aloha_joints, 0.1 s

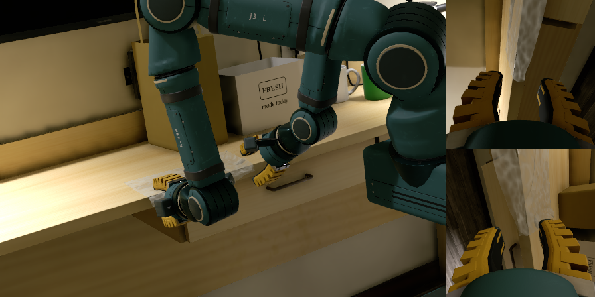R joints -68 78 -26 109 42 -40 101, 505 198 15, 84 20 -51, 52 0 85, 45. L joints 34 54 -19 122 -42 -84 -96, 496 410 0, 98 1 -22, -22 0 -98, 45. Torso joints 21. Camera -754 952 444, 85 -46 -26, -50 -85 -14
[0.585, 0.935, -0.325, 2.136, -0.728, -1.467, -1.670, 0.52, -1.194, 1.357, -0.462, 1.908, 0.724, -0.693, 1.756, 0.51, 0.021]

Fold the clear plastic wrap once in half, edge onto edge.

[0.581, 0.945, -0.320, 2.116, -0.720, -1.456, -1.665, 0.39, -1.212, 1.444, -0.468, 1.879, 0.766, -0.827, 1.768, 0.39, 0.022]
